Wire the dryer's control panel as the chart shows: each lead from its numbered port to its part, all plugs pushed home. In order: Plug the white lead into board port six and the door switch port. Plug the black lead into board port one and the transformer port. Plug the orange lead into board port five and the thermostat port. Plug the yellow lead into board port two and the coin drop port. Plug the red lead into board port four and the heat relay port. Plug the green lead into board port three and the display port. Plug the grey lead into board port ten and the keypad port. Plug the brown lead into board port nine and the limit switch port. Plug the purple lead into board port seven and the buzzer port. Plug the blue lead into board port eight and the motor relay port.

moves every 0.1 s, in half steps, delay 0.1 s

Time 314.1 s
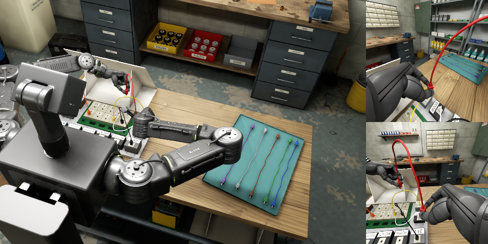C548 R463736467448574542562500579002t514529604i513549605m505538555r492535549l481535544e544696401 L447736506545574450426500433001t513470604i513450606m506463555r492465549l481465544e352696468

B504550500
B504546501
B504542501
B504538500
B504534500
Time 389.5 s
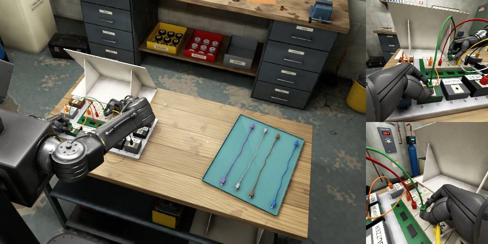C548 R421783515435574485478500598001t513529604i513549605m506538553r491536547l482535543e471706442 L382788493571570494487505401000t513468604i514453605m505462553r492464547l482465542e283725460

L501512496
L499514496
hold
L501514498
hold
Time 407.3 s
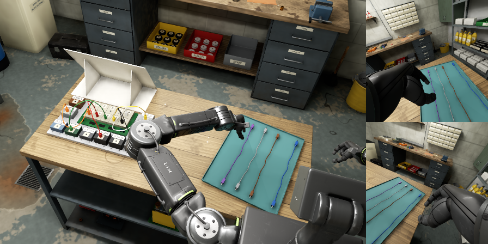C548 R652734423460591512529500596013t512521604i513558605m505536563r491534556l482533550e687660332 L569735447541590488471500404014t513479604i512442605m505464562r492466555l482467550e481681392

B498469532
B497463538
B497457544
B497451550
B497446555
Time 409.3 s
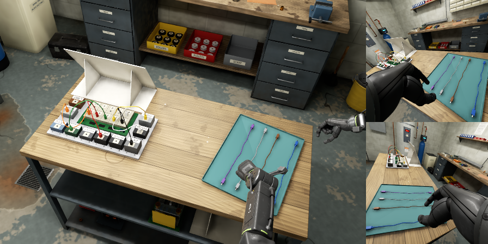C548 R646734445463590478448500585013t512521604i513558605m505536563r491534556l482533550e736660409 L573734400536591522552500415014t513479604i512442605m505464562r492466555l482467550e553681297

B497472529
B498479522
B499486514
B500493507
hold
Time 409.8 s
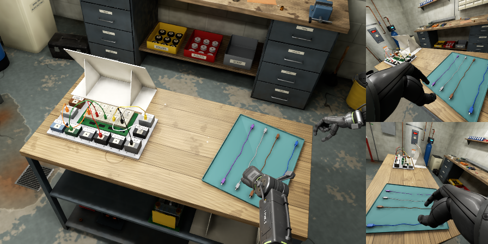C548 R644734447465590475441500580013t512521604i513558605m505536563r491534556l482533550e737659420 L576734395534591525560500420014t513479604i512442605m505464562r492466555l482467550e566681291

L498500496
hold
hold
hold
hold
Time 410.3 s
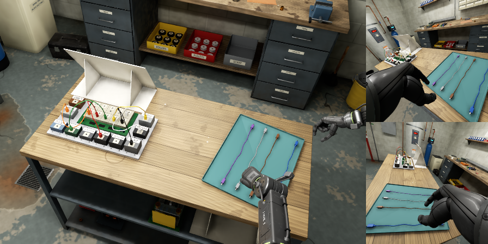C548 R644734446466590475440500580013t512521604i513558605m505536563r491534556l482533550e737660421 L575734395534591525560500420014t513479604i512442605m505464562r492466555l482467550e567681290

hold
hold
hold
B501497502
B503490507
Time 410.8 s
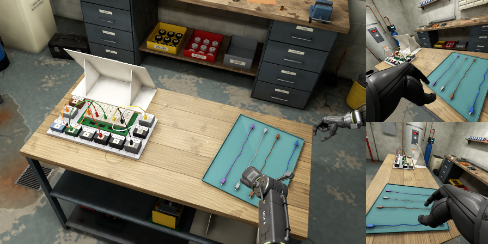C548 R644734446466590475440500580013t512521604i513558605m505536563r491534556l482533550e737660421 L575734395534591525560500420014t513479604i512442605m505464562r492466555l482467550e567681291

B506480514
B509471520
B511463526
B514455531
B516449535
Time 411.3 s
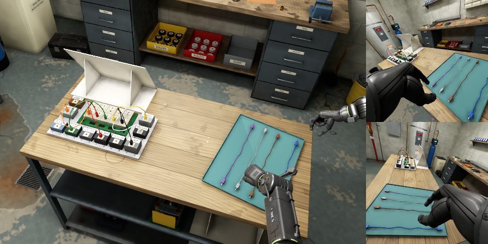C548 R643734455467591473435500576013t512521604i513558605m505536563r491534556l482533550e738660434 L578734398532591528565500424014t513479604i512442605m505464562r492466555l482467550e575681294

B518444539
B519440542
B520437544
B521437544
B521437544
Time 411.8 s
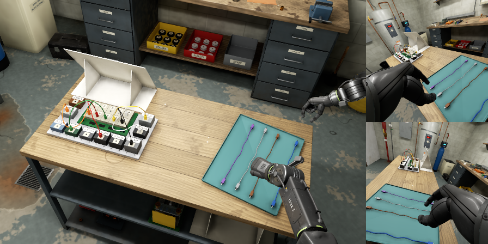C548 R638734473472591468424500565013t512521604i513558605m505536563r491534556l482533550e736660466 L583734407527590533576500435014t513479604i512442605m505464562r492466555l482467550e596681303

B520439542
B518442540
B517447537
B515452534
B513459529
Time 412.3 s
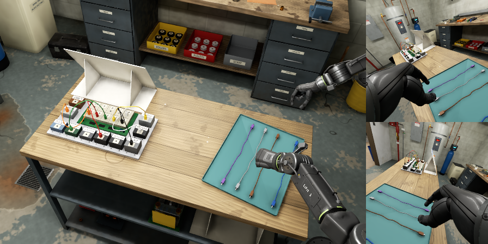C548 R632734491477590464415500552013t512521604i513558605m505536563r491534556l482533550e729660499 L587734417522591536585500448014t513479604i512442605m505464562r492466555l482467550e616681316

B510467523
B507475517
B504484511
hold
hold
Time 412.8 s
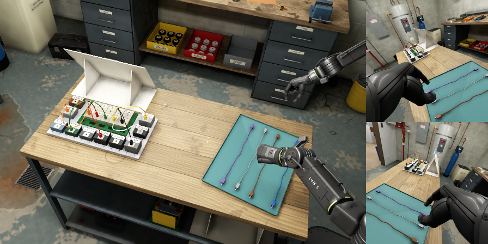C548 R628734498480590462411500546013t512521604i513558605m505536563r491534556l482533550e723659515 L588734422520591537589500454014t513479604i512442605m505464562r492466555l482467550e626681323

hold
hold
hold
hold
hold
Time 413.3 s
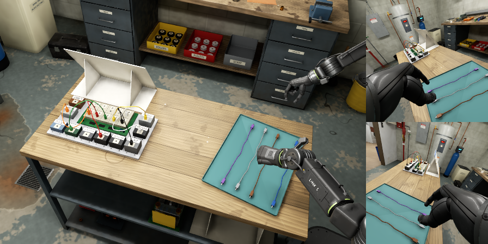C548 R628734497480591463411500546013t512521604i513558605m505536563r491534556l482533550e723660515 L588734421520590538589500454014t513479604i512442605m505464562r492466555l482467550e626681323

hold
hold
R503500496
R502510499e495512498 L502510499e497510504
R502526499e495528498 L503526501e497528504
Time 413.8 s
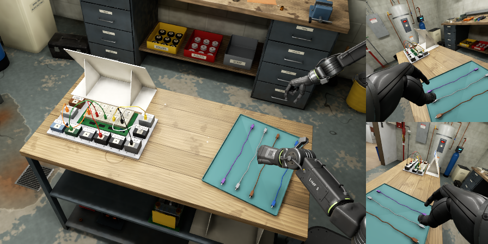C548 R628734497480590463411500547013t512521604i513558605m505536563r491534556l482533550e723660515 L588734421520591538589500454014t513479604i512442605m505464562r492466555l482467550e626681323

R502544499e496546500 L503544501e497546504
R504556498e496556500 L502556499e497556504
R504560498e496560500 L502558499e497558504
R504552498e496554497 L502550499e499554503
R504534498e496538497 L504534498e499540503
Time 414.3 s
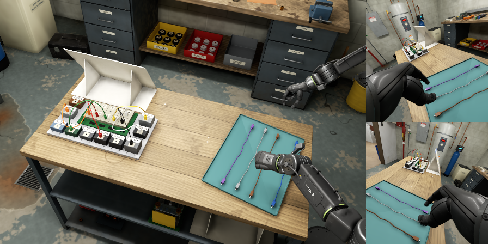C548 R628743497480591463411500546013t512521604i513558605m505536563r491534556l482533550e723668515 L588744421520591538589500454014t513479604i512442605m505464562r492466555l482467550e626689323

hold
hold
hold
hold
hold
R500504500502500499500 L501502502498500501500i500502500
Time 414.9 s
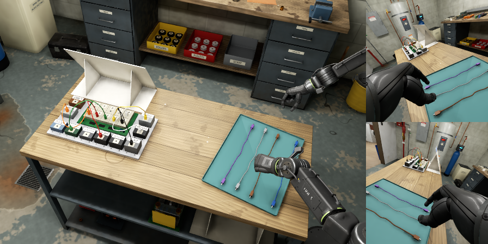C548 R628746497480590462411500546013t512521604i513558605m505536563r491534556l482533550e723672515 L588747421520591538589500454014t513479604i512442605m505464562r492466555l482467550e626694323

R498508501505500497500t501506499i501495499m500501499r500500499e490512503 L499506503495500503500t500494499i501507499
R495516503512500494500t500501500i500499500m500501500r501500500e484520504 L496514505488500506500t500498500i500502500
R491524505520500490500t501506499i501495499m500500499r500500499e476526501 L490524507480500510500t501495499i501505499
R488536506527500486500t501513497i501488497m500500498r500500498l500500498e462528497 L485534510473500514500t500501500i500498500
R484544508534500482500t500501500i500499500m499500500r499500500l501500500e451530492 L482542514467502519500
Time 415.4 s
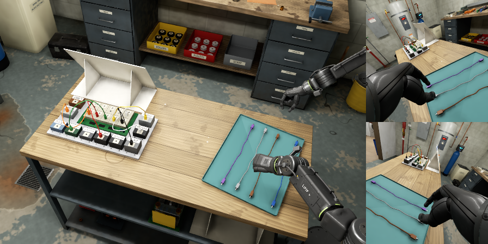C548 R627749498484594469411500546007t513526604i513554604m506537562r492534555l482533550e721674515 L587750422517594531589500454007t513475604i513447605m505464562r492466555l482467550e625694326

R480548510538500482500t499494501i499505501m500500501r500500501l500500501e443530487 L481548516462502522500t500502501
R479550511542500481500i499508502l500500501e438532485 L481552519460502523500
R480552513542500481500e436536481 L481552519460500523500
R480554513541500479500e433540479 L479552520460500523500
R481556512541500479500e433546474 L480554517458500524500
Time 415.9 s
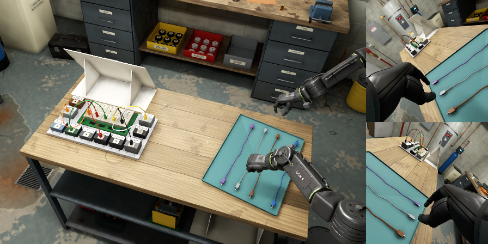C548 R623760501497600494411500546011t512523604i513556605m506537562r492534555l482533550e711680513 L582760424503600506588500453011t513477605i513444605m505464562r492466555l482467550e621693339

R480554510541500479500e433548472 L480554517458502524500
R480554510542500481500e434554469 L481556516458502524500
R481554512544500480500e438558467 L483556515458502524500
R483556511544500480500e438564463 L485558515460502523500
R484560508541500479500e440566459 L485558515460502523500
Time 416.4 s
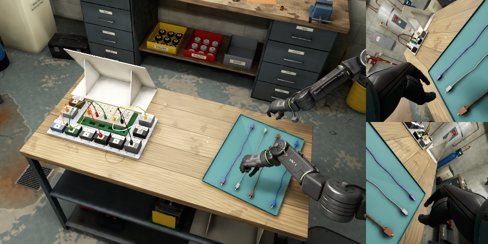C548 R619771505511597522411500546011t512522604i513556605m506536562r492534555l482533550e699689508 L577772427488597478588500452011t513477605i513444605m505464562r492466555l482467550e619696356

R485562506541500479500e440574454 L488558515460502523500
R488566502541498479500 L491560514458500524500
R491568500544498480500 L495564512458500524500
R495568496542498481500 L501564511460502523500
R498560492538498482500 L504558507465502520500e528574567
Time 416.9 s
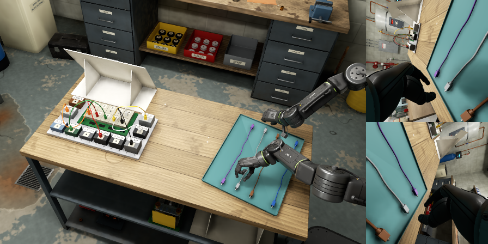C548 R616783507525584548411501546011t512522604i513556605m506537562r492534555l482533550e687702499 L574784429474584452587499451011t513477605i513444605m505464562r492466555l482467550e622703374

R501550493531500486500e469566449 L505550504471502517500
R502536495524500490500e481556463 L504538500478502514500
R503526496516500492500 L504526500485502510500
L504514500
hold
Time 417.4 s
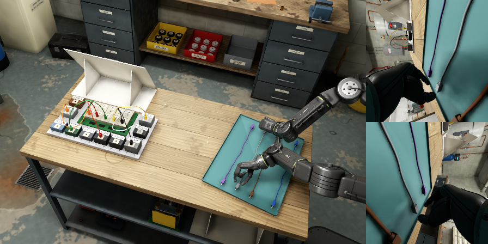C548 R616792507532572562411500546011t512522604i513556605m506537562r492534555l482533550e681713490 L574792429466572439587500450011t513477605i513444605m505464562r492466555l482467550e626714384

L502500499498500501500
hold
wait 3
R501500497 L503502496
R501504497501500502500 L503504496
R502508495 L503508496
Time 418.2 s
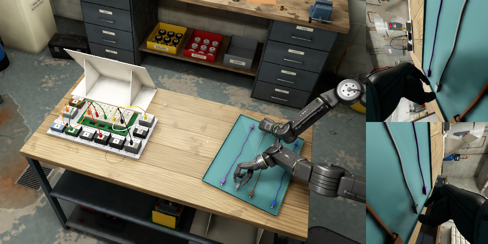C548 R616792507532571563411500545011t512522604i513556605m506537562r492534555l482533550e681715489 L574793429465571438587499450011t513477605i513444605m505464562r492466555l482467550e627716385

R503510496 L502512495
R504510495 L502514495
R503512496 L503514496
R503512496 L503514496e506524499
R503514496 L504512498e506526499
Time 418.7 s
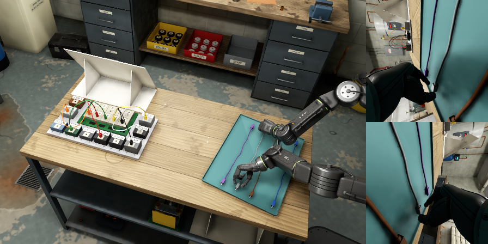C548 R616794506532571563411500545011t512522604i513556605m506537562r492534555l482533550e680716488 L574795429465571438587499450011t513477605i513444605m505464562r492466555l482467550e627717385

R504514498e503522496 L503512496e506524499
R504512498e506526499 L503510496
R504508500e506522503 L503508496501500502500
Re504516500
hold
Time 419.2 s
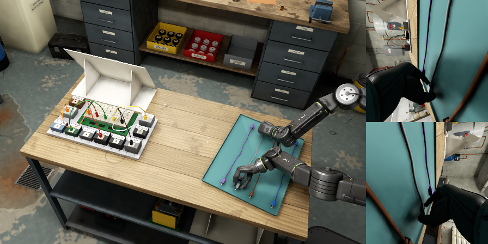C548 R616797506532571563411500546011t512522604i513556605m506537562r492534555l482533550e681720488 L574798428465571438587500450011t513477605i513444605m505464562r492466555l482467550e628721385

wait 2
Lt501501500
hold
Rt500505500i500496500 Lt501495500i500504500
hold
Ri500495500 Li500504500
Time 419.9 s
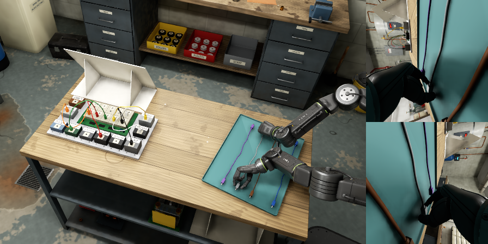C548 R616798506532571563411500545010t512523604i513556605m506536562r492534555l482533550e681720488 L574798428465571439587500450010t512477605i513445605m505464562r492466555l482467550e628721385

Rt500504500i500495500 Lt501495500i501505500
Rt501504500i501495500 Lt501495500
Ri501494500 Lt501495500i501506500
Rt500501500i500496499 Lt500499500i500504500
R502500499t501507498i502491497m500500499r500500499l500500499 Lt501494498i501507498
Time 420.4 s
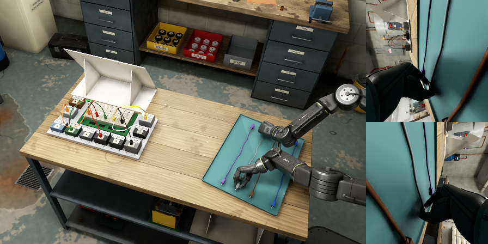C548 R616797506532571563411499545002t513529605i513551606m506536562r492534555l482533550e681720488 L574798428465571439587500450002t512471605i513448606m505464562r492466555l482467550e628721385

Rt501513495i502487494m500500497r500500497l500500498 Lt501488496i502512495m500500498r500500498l500500498
Rt501514494i502486494l501500498 Lt502484494i503516493m500500497
Rt501514495m500500497l501500498 Lr500500498l501500498
Rm500500497r500500498l501500498 Lt502485494i503516494m500500497r500500498l501499498
Rr500500498l500500498 Lr500500498
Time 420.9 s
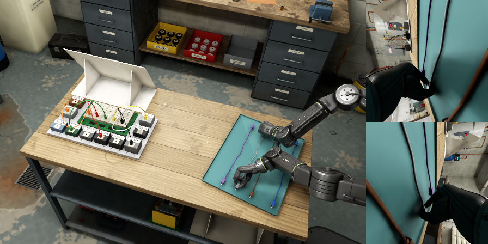C548 R616797506532571563411500545001t512530604i513549605m506537559r492534553l483533548e681720488 L574798428465571439587500450000t512469604i513450605m506464559r492466553l482467548e628721385

Rm500500497r500500498l500500498 Lm500500497r500500498l500500498
Rt502509497i502490497r500500498l500500498
R502498499498500501500t501505498i501494498m500500497r500500498 L502498499m500500497r500500498l500500498
R502492499496500502500t501506498i501493498r500501498l500501499 L502492499503500496500
R499482498491500505500t501506498i501494498m500501499 L503484501508500494500
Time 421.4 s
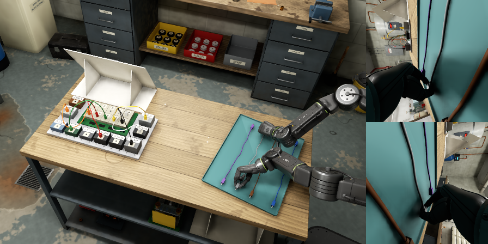C548 R616797506532571563411500545001t513529604i513549605m506537555r492533550l482533545e681720488 L574798428465571439587500450000t513469604i514449606m506463556r492466551l482467545e628721385

R498468496486500507500 L505468502516500492500t502488496i502514495m500499498r500499498l500499498
R499456494477500512500r500501500l500501500 L507456501523498488500t501492498i501510497
R500444491468500517500 L509444500532498483500t501494498i500508497m500499499l500499499
R498440488463500519500 L513442495536498479500t501492497i500510497r499499499
R499442485459498521500t501508498i501492498e539456554 L519444493540500477500i501509497m500500501r499499500
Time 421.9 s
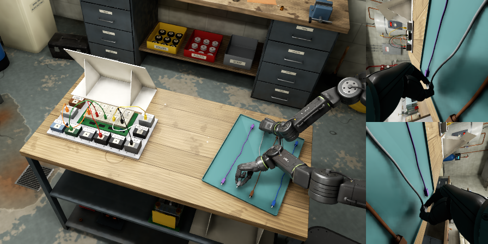C548 R616792505528579555411500545002t513529604i513549605m506538554r492535549l482534544e685715494 L575792429470579447587500451001t512470605i514450606m506462553r492465548l482465543e624715379

R498448483456498520500t501509497i501491497r499501499l500500499 L524450490542500476500t502490497i502510497
R497452481455498521500t501510497i502489496m500500499 L527456486543500475500t502489496i502511496r500499500
R495456478455498521500t501512496i502488495 L528460485543498475500t502487496i502513496m500500499r500499499e487478414
R495460478455498521500t501513496i502487495r500501499 L527462483543498475500t502486495i502514495e492480416
R495464478455498521500t501514495i502487495l500501499 L527462483543498475500t502484495i503516494e497482416
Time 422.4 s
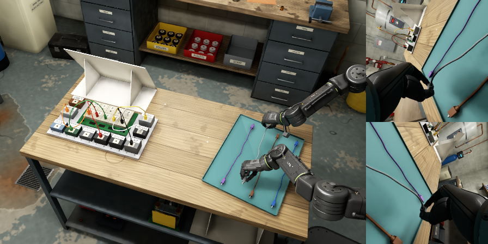C548 R614783501515594529410500545001t513529604i513549605m506538554r491536548l482535544e693708504 L579783428484594471587500451001t513470604i513450606m506462553r491464548l482465543e620708362

R495464478455498521500t502514495 L529462483543498475500
R497466477456498520500m500500499 L531464482543498475500t502485495i502516494
R497464477456498520500 L529464483544500477500
R497462477455498521500t502512496i502488496 L531462482543500475500
R495460473455498521500t502514495i502487495 L534458482543500475500
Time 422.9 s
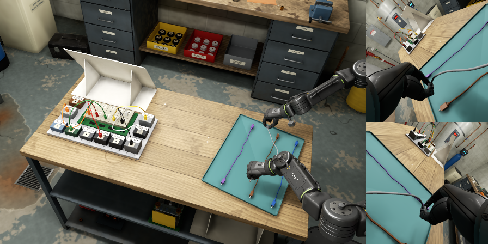C548 R613776495501600500410501543001t512529604i513549605m506538553r491537547l481536543e701707511 L585776426500600500588500452000t512469605i514450606m506462553r491464547l482465543e620706344

R493454470455496521500 L538452482543498475500
R489448465456494520500 L544446481543498475500
R486440460457490518500 L550436479542498476500
R484430452459486517500e507492505 L556428478539500480500
R482422444463484515500e500486500 L562424477535500482500e527484427
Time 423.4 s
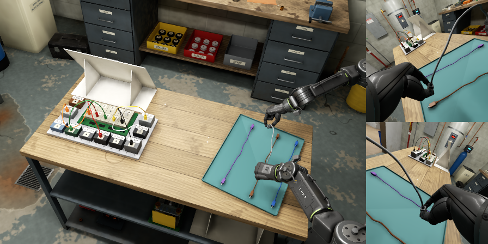C548 R610767488488595470408501540001t513530604i513549605m506538552r491537547l481536543e708708515 L593767424516594529588500453000t512469605i514450606m506462553r491464547l482465543e624706328

R482416439468482512500 L566418479530500484500
R481414438472480510500 L569416480524500485500
R480414440475480508500 L568416483522500486500
R480414440477480508500t502511497i502488496 L568416483520500487500
R480414440479480507500t501507498i501493498 L568414483520500487500
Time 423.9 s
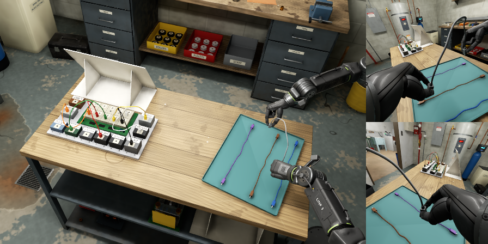C548 R606751476486585449404501528001t513530604i513549605m506538552r491537547l481536543e707705514 L606751420525584548589500453000t512469605i514450606m506462553r491464547l482465543e630703315

R481418442479480507500t501506498i501494498m500500501 L566420484517500489500
R485428449480482506500t501506498r500499501l501499501 L558430486515500490500
R489442461485486506500m500500502 L546444489512500494500
R492458472488490504500 L532460492510500493500
R497472481l500500501 L521474496
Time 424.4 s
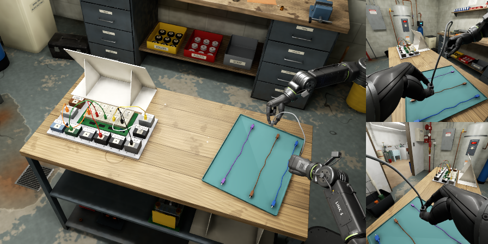C548 R602736465490576436401501516002t513529604i513549605m506538554r491536548l482535543e702705512 L618736417530576557589500454000t513469605i514450606m506462553r491464547l482465543e635701306

R501486488496496502500 L512486498t503490497i502512496
R502492495 Lt503494498i501508497
Lt502493498m500500501
Lr500501501l500500501
Lt500492497i501507498m500500502
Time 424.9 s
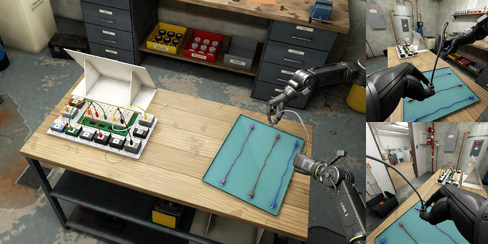C548 R601732463491574434401500513002t513529604i513549605m506538554r491536548l482535544e701705511 L620732417531574559589499454001t514470605i514450605m506462553r491464547l482465543e637700305

hold
hold
hold
R504498503
hold
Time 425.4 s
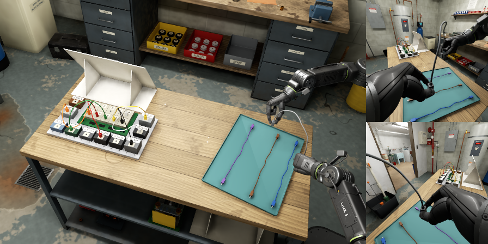C548 R601732463491574434401500513002t513529604i513549605m506538554r491536548l482535544e701705511 L620732417531574559589499454001t514470604i513449606m506462555r492465548l482465544e637700305

hold
hold
hold
B500502499
B498507496
B496515490
